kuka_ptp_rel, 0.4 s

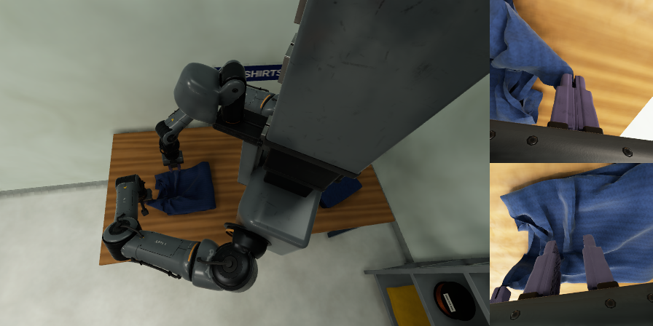R joints 77 21 -111 79 -56 -3 21, 500 -93 154, 1 14 -99, -80 -59 -9, 29. L joints 75 12 -116 62 -51 -6 89, 565 110 112, 15 -1 -99, 80 59 11, 2. Torso joints 610. Base. Camera 55 273 1271, 10 -44 -89, -93 -37 8

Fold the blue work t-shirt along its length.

R: PTP_REL {A1 0.00, A2 4.88, A3 0.34, A4 8.81, A5 1.02, A6 -4.76, A7 2.17}
R: GRIP(22.2)
L: PTP_REL {A1 -4.42, A2 -3.21, A3 -1.68, A4 -8.60, A5 4.10, A6 -0.34, A7 -3.55}
L: GRIP(1.2)
